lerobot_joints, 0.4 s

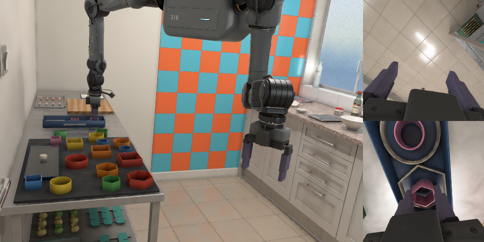R joints -3 85 -98 79 11 5 126, -20 -649 40, 0 -1 -100, -56 -83 1, 40. L joints -16 -5 29 122 14 -107 -43, 273 421 190, 0 0 -100, 0 -100 0, 94. Torso joints 668. Base. Camera 1080 726 524, -78 -57 -26, -61 79 9
{"right_j1.pos": -2.5, "right_j2.pos": 85.0, "right_j3.pos": -98.3, "right_j4.pos": 79.5, "right_j5.pos": 10.6, "right_j6.pos": 4.9, "right_j7.pos": 125.7, "right_grip.pos": 42, "left_j1.pos": -16.0, "left_j2.pos": -4.6, "left_j3.pos": 29.5, "left_j4.pos": 122.3, "left_j5.pos": 13.9, "left_j6.pos": -106.6, "left_j7.pos": -42.9, "left_grip.pos": 100, "t1.pos": 668.1, "forward.pos": 0.0, "left.pos": 0.0, "turn_left.pos": 0.0}

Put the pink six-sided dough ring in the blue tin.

{"right_j1.pos": -2.6, "right_j2.pos": 84.4, "right_j3.pos": -98.3, "right_j4.pos": 78.6, "right_j5.pos": 10.6, "right_j6.pos": 5.1, "right_j7.pos": 125.3, "right_grip.pos": 39, "left_j1.pos": -16.0, "left_j2.pos": -4.6, "left_j3.pos": 29.5, "left_j4.pos": 122.3, "left_j5.pos": 13.9, "left_j6.pos": -106.6, "left_j7.pos": -42.9, "left_grip.pos": 100, "t1.pos": 668.1, "forward.pos": 0.0, "left.pos": 0.0, "turn_left.pos": 0.0}
